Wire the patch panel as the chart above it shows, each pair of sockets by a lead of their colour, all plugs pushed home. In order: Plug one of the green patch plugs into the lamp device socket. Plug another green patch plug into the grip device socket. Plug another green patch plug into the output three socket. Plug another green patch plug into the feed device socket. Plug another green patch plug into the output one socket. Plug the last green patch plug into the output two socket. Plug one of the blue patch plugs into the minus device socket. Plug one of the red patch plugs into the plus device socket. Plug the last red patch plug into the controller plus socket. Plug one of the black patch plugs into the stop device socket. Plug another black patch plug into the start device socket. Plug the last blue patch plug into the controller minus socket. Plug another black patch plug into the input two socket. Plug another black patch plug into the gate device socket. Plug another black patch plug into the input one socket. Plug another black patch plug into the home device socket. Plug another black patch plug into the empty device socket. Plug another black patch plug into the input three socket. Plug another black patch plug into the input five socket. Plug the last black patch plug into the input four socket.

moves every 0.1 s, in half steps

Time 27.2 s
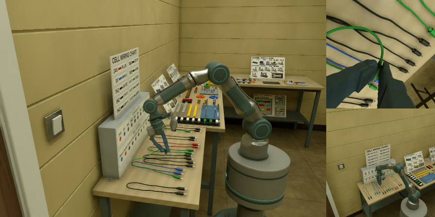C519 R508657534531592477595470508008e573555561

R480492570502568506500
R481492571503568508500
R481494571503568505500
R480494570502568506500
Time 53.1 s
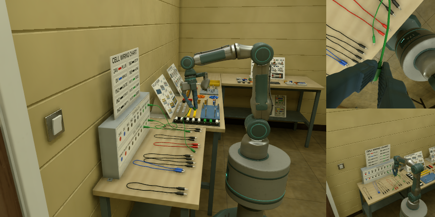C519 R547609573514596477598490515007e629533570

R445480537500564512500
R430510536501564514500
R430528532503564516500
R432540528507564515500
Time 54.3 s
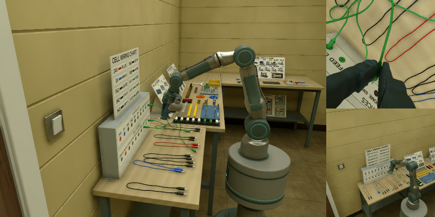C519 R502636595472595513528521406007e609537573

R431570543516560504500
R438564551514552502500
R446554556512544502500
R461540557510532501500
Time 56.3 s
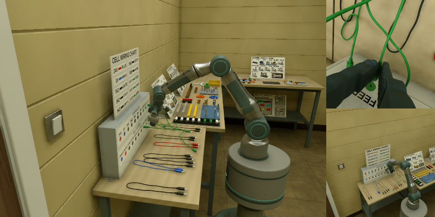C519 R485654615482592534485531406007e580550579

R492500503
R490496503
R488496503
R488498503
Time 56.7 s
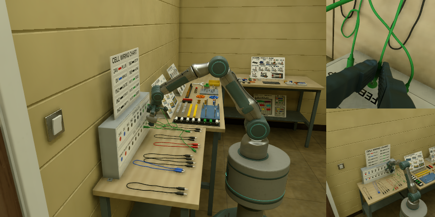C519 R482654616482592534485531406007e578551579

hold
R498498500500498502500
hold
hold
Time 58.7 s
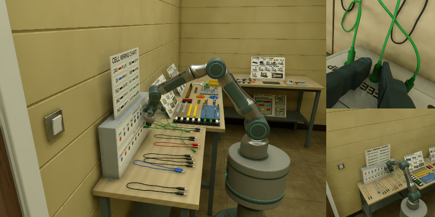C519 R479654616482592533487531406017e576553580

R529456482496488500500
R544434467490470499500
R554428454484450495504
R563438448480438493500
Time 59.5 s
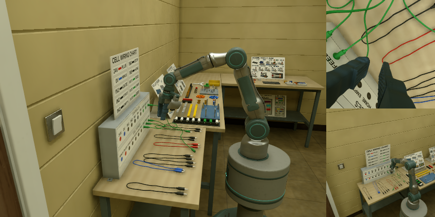C519 R502637596481598496558508419021e600540578

R566512447486434481500
R562516450488434480503
R561518451491434479500
R561524452494434475500
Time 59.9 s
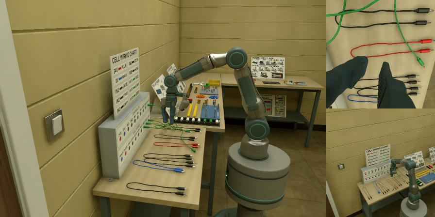C519 R515641586501599484589492456024e601539577

R563528454497434474495
R565528454499434477500
R566528457501434477500
R569536455504434477500
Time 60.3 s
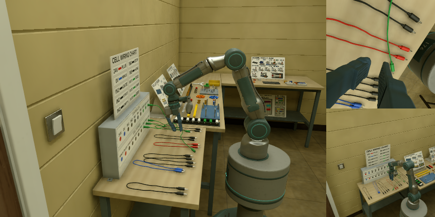C519 R529648576525596491597475503019e597541574

R568544454507436480500
R569548457507442482500
R564548463507452485500
R549548475505470491500
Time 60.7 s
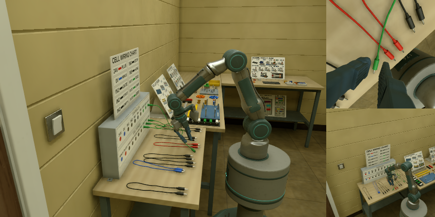C519 R543659567537593509585463538019e595541567

R533544487501488496500
R517526496
R506506501500500500500
hold
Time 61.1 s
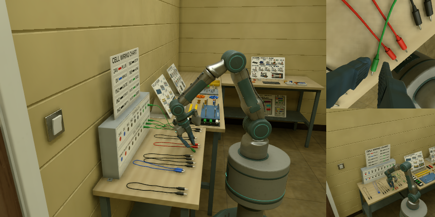C519 R546664566537592510583462541019e594542565

hold
R508510506
R514522508
R514526508
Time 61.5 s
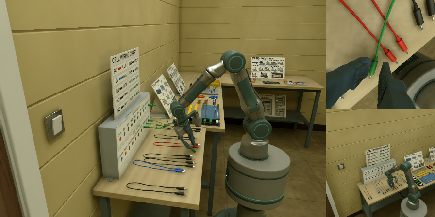C519 R548667567537592510583462540019e593542566

R510524507
R507522503
R504520500499500502494
R503516499
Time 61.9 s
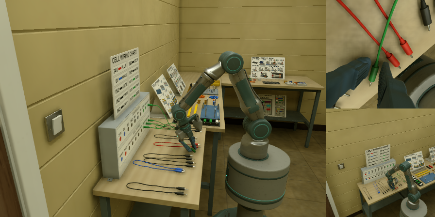C519 R549672567537592510583462541014e591544566

R502512501500500500491
R502508501
R502508501
R502508501
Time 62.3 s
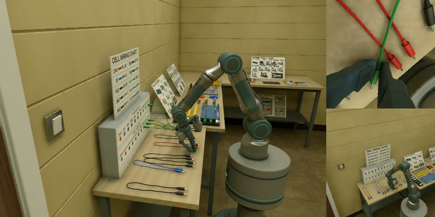C519 R549673568537592510583462540010e589544566

R502510501500500500497
hold
R502512501497500501495
R502512501497500501500
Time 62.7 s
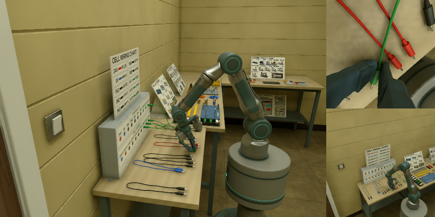C519 R549673568537592510583462540008e589544566

R502510501
hold
R502506501
R500496500
R496480498
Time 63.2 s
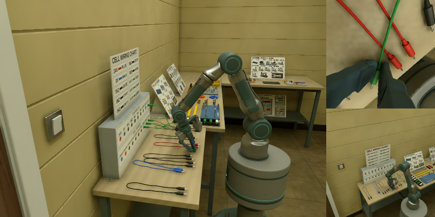C519 R548673568537592510583462540008e589544566

R495460496
R495452496
R499468497
R500488500
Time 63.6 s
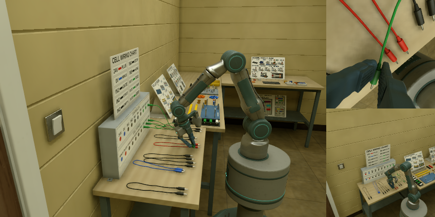C519 R547666567537592510583463541008e594542566

hold
hold
R486476511499510502500
R466452522499522502500
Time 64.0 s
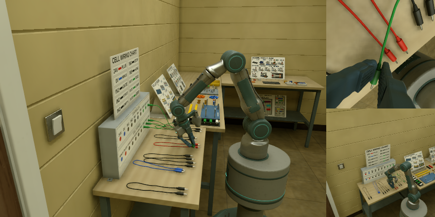C519 R546664567537592509584463538008e594542566

R450440531498542504500
R445442533500558506500
R446444531500566506500
R450450527499568506500
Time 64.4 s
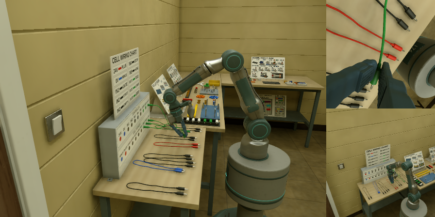C519 R534652574534594494594466504008e593542572

R454454525500566506500
R455458527501566508500
R455458527504566507500
R455458528505566507500
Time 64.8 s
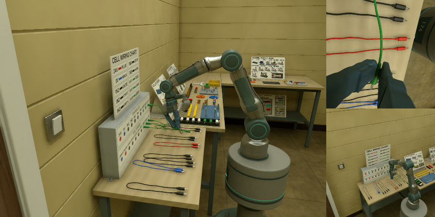C519 R523643580523595481586471457008e594542577

R455460526503566505500
R453460528503566505500
R453462529505566506500
R453462530506566505500
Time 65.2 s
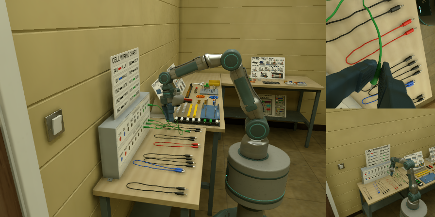C519 R513635586509597476556475421008e595542579

R448462530507568504500
R443464534507568504500
R434468538506566502500
R428472540506562501500
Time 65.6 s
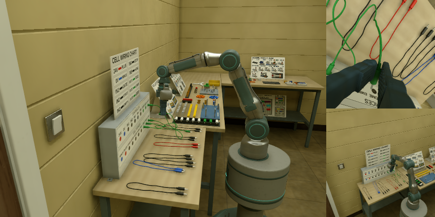C519 R500627594496598479510480403008e592544582

R431486534506550501500
R438496523504534500500
R451502513502518502500
R463502508
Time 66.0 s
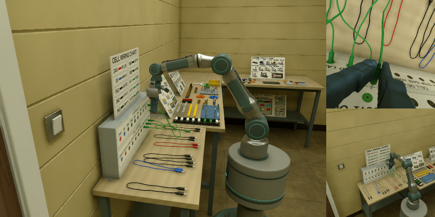C519 R487626600492598484483483403008e583549584

R482500503
hold
hold
R502496500
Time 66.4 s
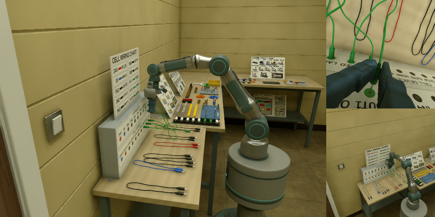C519 R484626600491598484483483403008e581550585

hold
hold
hold
hold
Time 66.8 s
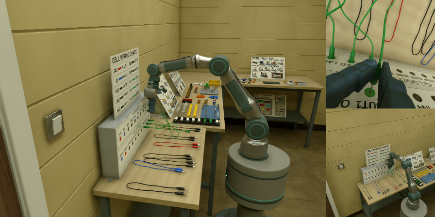C519 R484626600491598484483483403008e581550585

hold
hold
hold
hold
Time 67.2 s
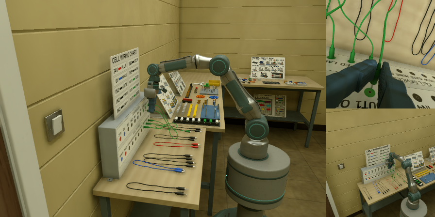C519 R484626600491598484483483403008e581550585

hold
hold
R500500500
R496500501500500502500
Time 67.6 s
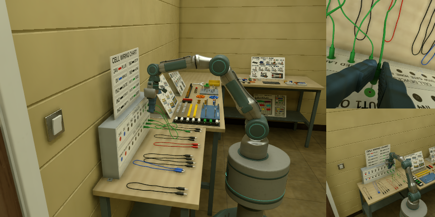C519 R484626600491598484483483403008e581551585

R492500501
R490498502
R488498502
R488498502
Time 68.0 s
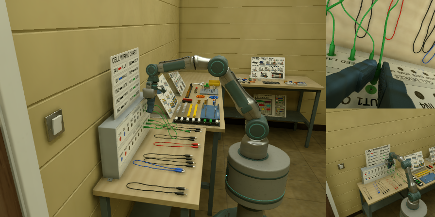C519 R481627601490598484484483403008e579552585

R494500501
R498498500
hold
hold
hold
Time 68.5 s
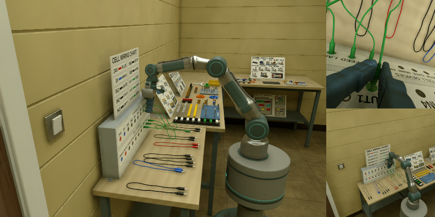C519 R480627601490598484484483403008e578553585

R492500503
R483500505
R481500506
R483502505
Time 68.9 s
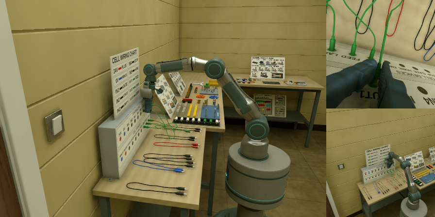C519 R478627602490598484484483403008e576555586

hold
R494502503
R498500502
R502500502
hold
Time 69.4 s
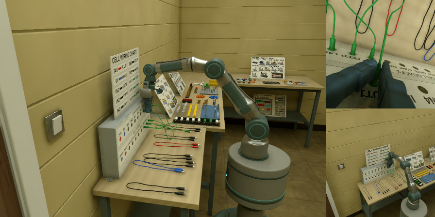C519 R478627602490598484484483403008e575555586

hold
R502500502
R502500502500500500515
R502500502500500500509
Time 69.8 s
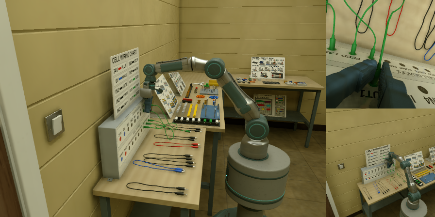C519 R478627602490598484484483403008e576555586

hold
hold
hold
hold
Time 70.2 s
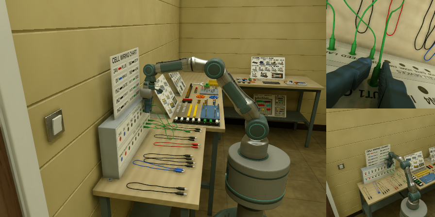C519 R477627602490598484484482403017e576555586

R506494501
R516478499500494500500
R530462499500484500500
R549468504498466500500
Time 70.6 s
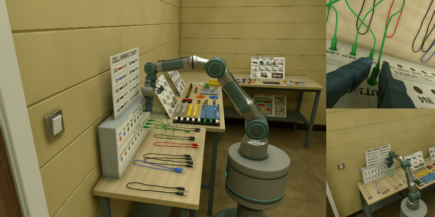C519 R480623601491598483489483402017e578553586

R564488510496448500504
R571500517496438498500
R569504518496436498500
R566506518494434497497
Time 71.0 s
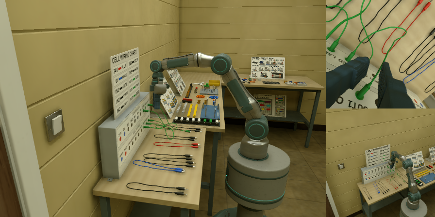C519 R494622604499598478531480407021e584549587

R564504518495434496500
R561504516497434497500
R558506516498436496500
R556510519497436495500
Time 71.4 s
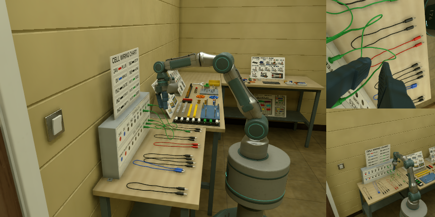C519 R507624608511597478570476433018e587547588

R554512520497434494500
R552514518501434494500
R548516518501436495500
R546522519499436494500
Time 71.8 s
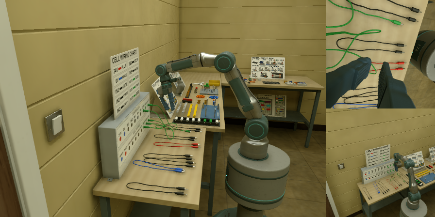C519 R518628612524596485593473473018e589546587

R544528522500434494500
R541530523501434496500
R539530522502436496500
R537534522502436494500
